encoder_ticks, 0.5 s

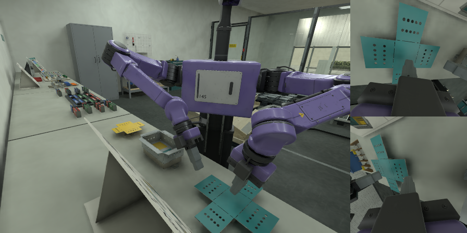R joints 118 36 49 126 -105 -32 143, 443 -16 67, 32 50 -81, -43 -68 -59, 0. L joints 97 35 75 88 -43 -89 42, 520 103 74, -14 -22 -97, -52 -81 26, 0. Torso joints 743. Base. Camera 932 48 426, -90 -27 -35, -29 96 2
3389,2452,2607,3476,852,1684,3681,0,3153,2447,2903,3053,1560,1034,2530,0,743,0,0,2048

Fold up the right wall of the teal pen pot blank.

3283,2400,2626,3399,749,1686,3742,0,3098,2429,2895,3032,1505,1088,2501,0,742,0,0,2048
